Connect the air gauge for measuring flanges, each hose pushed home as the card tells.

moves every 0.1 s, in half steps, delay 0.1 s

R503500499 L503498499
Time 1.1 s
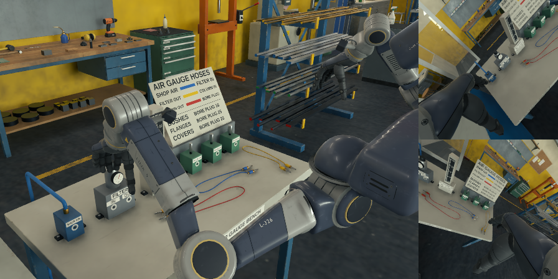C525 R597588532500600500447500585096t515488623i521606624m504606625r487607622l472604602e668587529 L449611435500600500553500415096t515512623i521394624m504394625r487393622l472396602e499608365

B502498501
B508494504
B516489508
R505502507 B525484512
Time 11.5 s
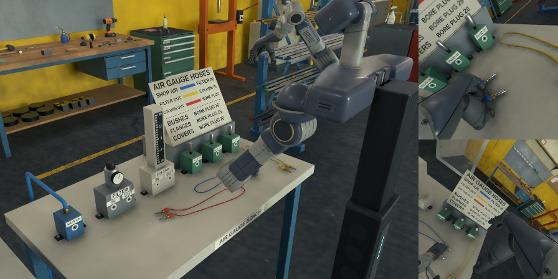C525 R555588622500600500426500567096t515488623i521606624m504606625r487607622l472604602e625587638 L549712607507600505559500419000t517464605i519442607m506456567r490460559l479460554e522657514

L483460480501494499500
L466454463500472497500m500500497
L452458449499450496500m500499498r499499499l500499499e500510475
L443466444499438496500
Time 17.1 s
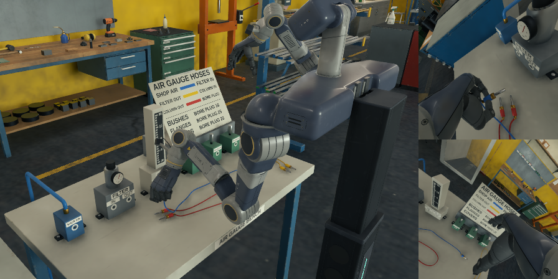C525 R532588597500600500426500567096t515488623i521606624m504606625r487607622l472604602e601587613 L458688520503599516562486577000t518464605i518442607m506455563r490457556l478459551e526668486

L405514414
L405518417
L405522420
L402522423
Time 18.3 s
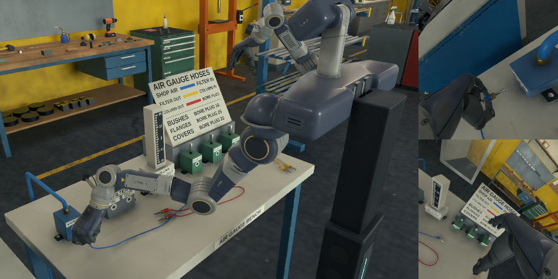C525 R532588597500600500426500567096t515488623i521606624m504606625r487607622l472604602e601587613 L404702483504599515562486577000t518464605i518442607m506455563r490457556l478459551e498658485

L501498501
L503498500501500501500
hold
hold
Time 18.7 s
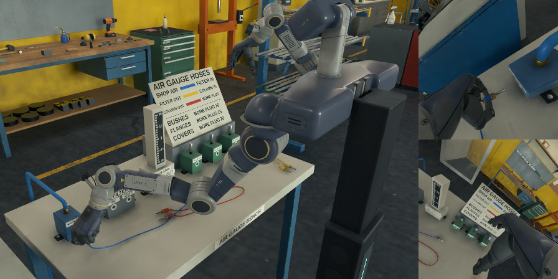C525 R532588597500600500426500567096t515488623i521606624m504606625r487607622l472604602e601587613 L404702484503599516562486577000t518464605i518442607m506455563r490457556l478459551e497658485

hold
hold
Lt503484492i504517489
hold
hold
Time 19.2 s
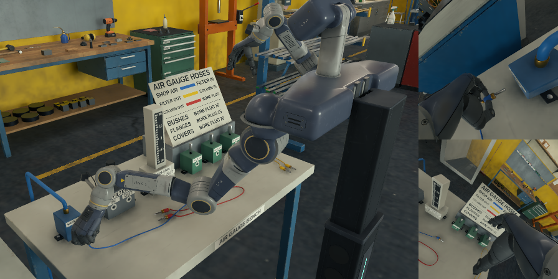C525 R532588597500600500426500567096t515488623i521606624m504606625r487607622l472604602e601587613 L404702484503599516562486577000t518464605i518443607m506455563r490457556l478459551e497658485

hold
hold
hold
hold
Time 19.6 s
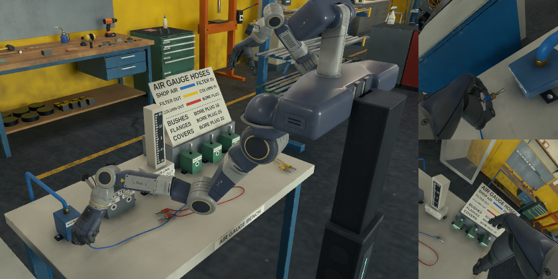C525 R532588597500600500426500567096t515488623i521606624m504606625r487607622l472604602e601587613 L404702484503599516562486577000t518464605i519443607m506455563r490457556l478459551e497658485

L492498509500504500500
L483500517501508501500
L482500519
L483498517499502501500
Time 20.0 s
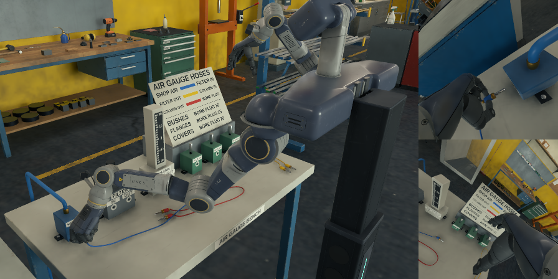C525 R532588597500600500426500567096t515488623i521606624m504606625r487607622l472604602e601587613 L401702486503599516565486575000t518464605i519443607m506455563r490457556l478459551e496656485

L485496513
L489498509
L492500506
L492498506
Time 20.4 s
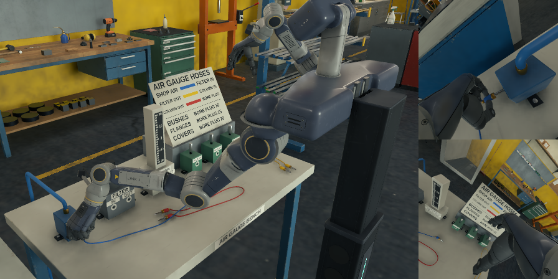C525 R532588597500600500426500567096t515488623i521606624m504606625r487607622l472604602e601587613 L398702489503599515565487574000t518464605i519443607m506455563r490457556l478459551e493654486

hold
hold
hold
hold
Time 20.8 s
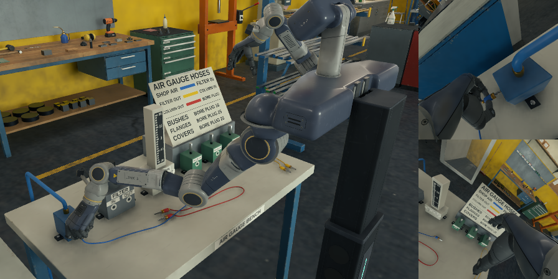C525 R532588597500600500426500567096t515488623i521606624m504606625r487607622l472604602e601587613 L397702490502599515565487574000t518464605i519443607m506455563r490457556l478459551e491652487

hold
L504500499
hold
hold
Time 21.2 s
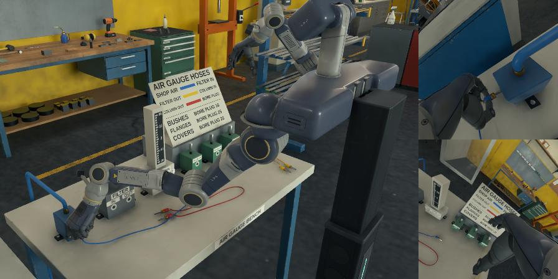C525 R532588597500600500426500567096t515488623i521606624m504606625r487607622l472604602e601587613 L397702490502599516566487574000t518464605i519443607m506455563r490457556l478459551e492653487

hold
hold
hold
L494498506
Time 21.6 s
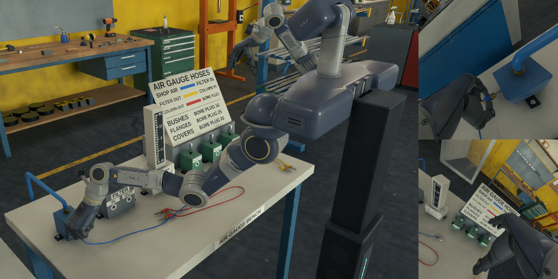C525 R532588597500600500426500567096t515488623i521606624m504606625r487607622l472604602e601587613 L397702490502599516565487574000t518464605i519443607m506455563r490457556l478459551e492653487

L485498513
L482498516
L483498517
L485498516
